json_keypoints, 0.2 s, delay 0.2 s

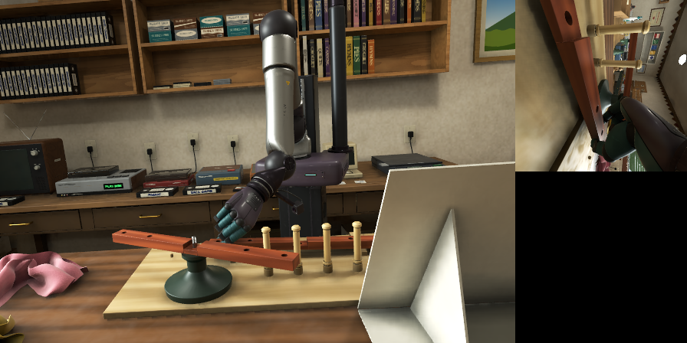R 560 -40 48, 24 -72 -64, 95 32 0, 13, tips 15 27 124, 15 66 125, 7 44 67, -10 40 60, -21 40 54. Base. Camera 1226 305 348, -92 -34 -19, -33 94 -7
{"arm": {"points": [530.5, 47.0, 125.0, 543.9, -45.3, 47.7, 575.7, -34.6, 47.7], "thumb": [14.8, 26.5, 124.0], "index": [15.0, 66.0, 125.2], "middle": [6.7, 44.1, 67.4], "ring": [-9.7, 40.4, 59.6], "little": [-21.1, 39.8, 54.2]}, "base": [0.0, 0.0, 0.000]}

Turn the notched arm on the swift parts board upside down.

{"arm": {"points": [522.7, 71.2, 235.2, 543.0, -20.9, 160.4, 562.5, -14.3, 160.4], "thumb": [16.1, 43.2, 119.2], "index": [17.5, 49.1, 120.3], "middle": [6.7, 44.1, 63.0], "ring": [-9.7, 41.4, 56.6], "little": [-21.3, 41.1, 51.2]}}
